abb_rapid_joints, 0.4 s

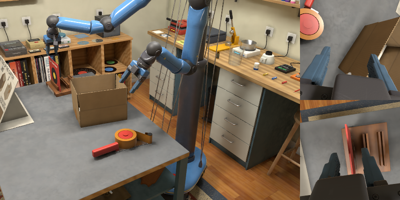R joints 15 47 55 -20 -94 69, 677 -448 256, 4 -36 -93, -100 -7 -1, 42. L joints 12 1 127 18 -96 15, 509 235 271, 53 -21 -82, 23 -90 38, 70. Torso joints 845. Base. Camera 1163 1430 931, -49 -73 -48, -84 54 3
T_ROB_R: MoveAbsJ [14.5,46.9,55.5,-19.9,-94.5,68.7], vmax, fine, tool0;
T_ROB_R: g_MoveTo 41.7;
T_ROB_L: MoveAbsJ [12.1,0.6,126.6,18.5,-96.4,15.1], vmax, fine, tool0;
T_ROB_L: g_MoveTo 69.7;
Set_torso [844.9];
Set_base [0.0,0.0,0.0];

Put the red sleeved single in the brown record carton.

T_ROB_R: MoveAbsJ [15.2,48.5,52.6,-19.6,-93.7,71.0], vmax, fine, tool0;
Set_base [-0.1,0.1,0.0];
